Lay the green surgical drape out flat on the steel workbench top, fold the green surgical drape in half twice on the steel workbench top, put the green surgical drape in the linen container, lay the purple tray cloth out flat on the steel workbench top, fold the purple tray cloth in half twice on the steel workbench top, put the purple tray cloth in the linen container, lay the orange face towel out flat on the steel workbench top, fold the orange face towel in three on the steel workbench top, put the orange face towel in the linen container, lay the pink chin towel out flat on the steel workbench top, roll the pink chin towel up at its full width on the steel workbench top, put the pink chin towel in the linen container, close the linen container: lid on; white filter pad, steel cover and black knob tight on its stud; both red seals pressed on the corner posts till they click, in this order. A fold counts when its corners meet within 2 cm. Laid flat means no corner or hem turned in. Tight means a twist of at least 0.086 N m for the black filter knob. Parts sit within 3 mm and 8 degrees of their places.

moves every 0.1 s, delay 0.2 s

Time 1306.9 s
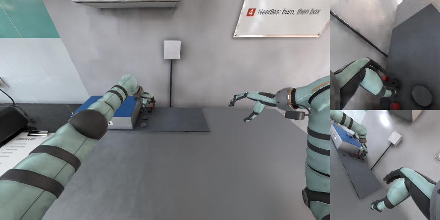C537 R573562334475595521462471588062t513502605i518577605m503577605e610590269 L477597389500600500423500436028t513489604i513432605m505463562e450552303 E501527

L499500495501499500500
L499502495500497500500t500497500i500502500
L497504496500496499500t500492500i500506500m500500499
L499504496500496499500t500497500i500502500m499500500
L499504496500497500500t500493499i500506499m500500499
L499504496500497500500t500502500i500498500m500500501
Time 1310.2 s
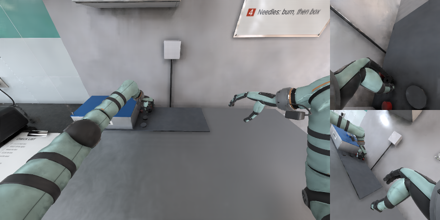C537 R573562334475595521462471588062t513502605i518577605m503577605e610590269 L477603388500600500429500430013t513479605i513443606m505464562e442561302 E501527

Lm500500497
Lm500500497
L499496497
L499494497m500500497
L499490497
L499485497
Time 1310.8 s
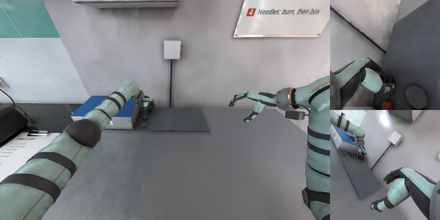C537 R573562334475595521462471588062t513502605i518577605m503577605e610590269 L477602388500600500429500430011t513477604i513443605m505463558e442561302 E501527

L499478497500499500500m500500498
L498472496500497500500
L498467495500497500500
L498465495500497500500t500490498m500499498
L498466495500497499500
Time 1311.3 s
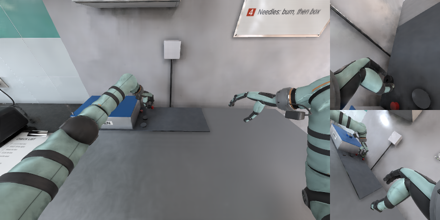C537 R573562334475595521462471588062t513502605i518577605m503577605e610590269 L477591388500600500431500428011t513477604i513443605m505463554e439556303 E501527

L498470494500497499500
L493475493500496500500
L488479493500494500500
L479482492500493500500
L470484490500492500500
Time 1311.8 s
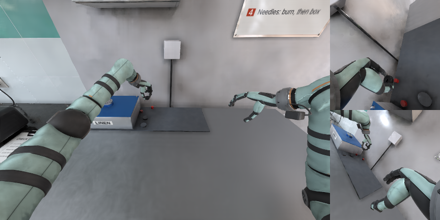C537 R573562334475595521462471588062t513502605i518577605m503577605e610590269 L475577386500600500435500424012t512477604i513443605m505462553e436552303 E501527

L465487490500492500500
L463489490500492500500
L465493491500493500500
L468496492499493500500
L470498494499493500500
